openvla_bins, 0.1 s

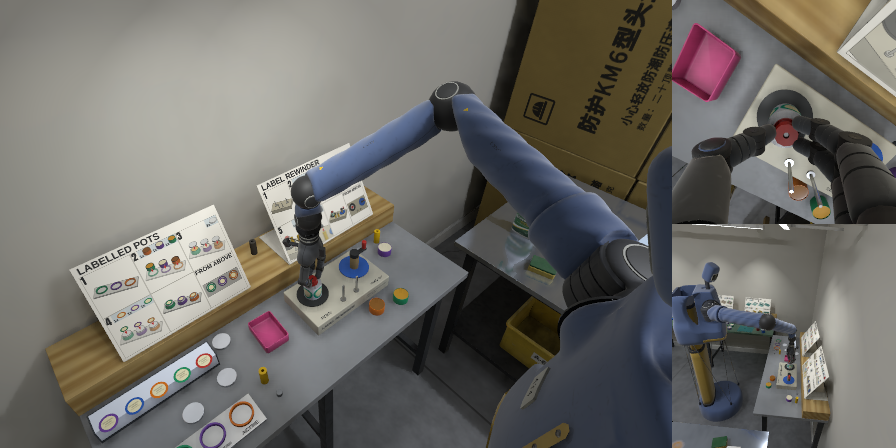R -81 176 1345, -1 74 67, 33 -63 70, 20, tips 0 -21 176, 15 20 178, -15 23 178. Base. Camera 1155, 0 -75 -66

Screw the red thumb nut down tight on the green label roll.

128 128 128 128 156 153 9 128 129 128 128 127 128 128 128 128 128 128 128
